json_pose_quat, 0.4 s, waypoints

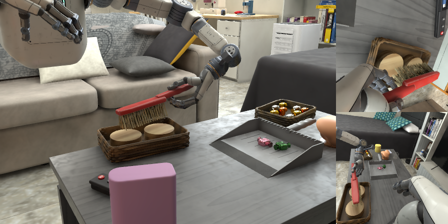R 370 -53 362, -36 31 -88, 56 83 6, 96, tips 15 -12 123, 21 106 124, 4 106 125, -13 107 122, -28 104 102. L 263 314 153, -55 -83 -6, -31 13 94, 15, tips 23 -36 123, 23 -71 125, 4 -63 121, -12 -79 122, -28 -81 109. Camera 1114 -206 427, -81 48 -32, 51 86 -1
{"right": {"position": [0.370, -0.053, 0.362], "rotation": [0.220, -0.276, -0.930, -0.099], "gripper": 0.096, "thumb": [0.015, -0.012, 0.123], "index": [0.021, 0.106, 0.124], "middle": [0.004, 0.106, 0.125], "ring": [-0.013, 0.107, 0.122], "little": [-0.028, 0.104, 0.102]}, "left": {"position": [0.263, 0.314, 0.153], "rotation": [0.679, 0.654, -0.322, -0.084], "gripper": 0.015, "thumb": [0.023, -0.036, 0.123], "index": [0.023, -0.071, 0.125], "middle": [0.004, -0.063, 0.121], "ring": [-0.012, -0.079, 0.122], "little": [-0.028, -0.081, 0.109]}}

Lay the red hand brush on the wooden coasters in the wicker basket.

{"left": {"position": [0.264, 0.307, 0.131], "rotation": [0.661, 0.672, -0.318, -0.102], "gripper": 0.000, "thumb": [0.021, -0.061, 0.111], "index": [0.023, -0.057, 0.121], "middle": [0.004, -0.054, 0.118], "little": [-0.027, -0.082, 0.109]}}
